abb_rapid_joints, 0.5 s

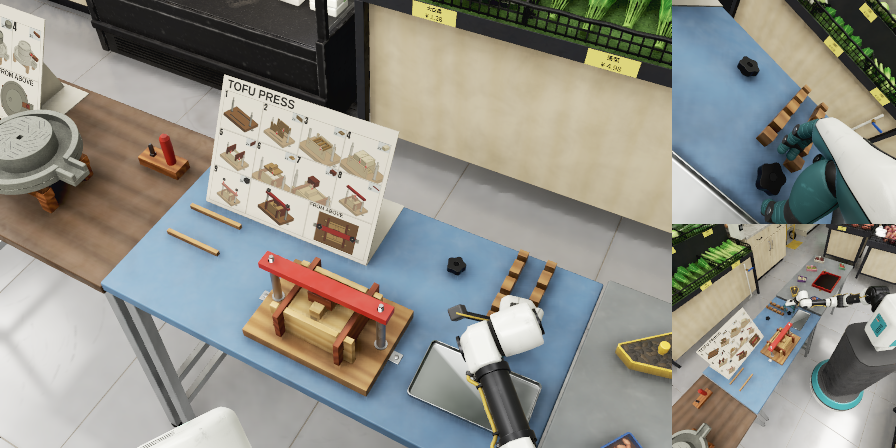R joints 6 41 93 21 -65 34, 468 -505 40, 0 0 -100, 87 -49 0, 56, tips 15 11 124, 23 82 126, 6 82 126, -10 40 66, -21 40 60. Torso joints 357. Base. Camera -188 -115 1228, 64 -8 -76, -18 -98 -4
MoveAbsJ [5.9,41.1,93.3,21.1,-65.4,34.4], vmax, fine, tool0;
g_MoveTo 55.6;
Set_thumb [15.3,11.4,124.4];
Set_index [23.4,81.9,125.6];
Set_middle [6.5,82.0,125.6];
Set_ring [-9.9,40.4,65.8];
Set_little [-21.1,39.5,59.6];
Set_torso [357.0];
Set_base [0.0,0.0,0.0];

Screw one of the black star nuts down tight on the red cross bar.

MoveAbsJ [5.8,39.4,90.9,19.8,-63.1,33.5], vmax, fine, tool0;
g_MoveTo 56.1;
Set_thumb [15.3,11.1,124.5];
Set_index [23.9,82.6,125.6];
Set_middle [6.5,82.5,125.6];
Set_ring [-9.9,40.3,65.7];
Set_little [-21.8,39.6,59.2];
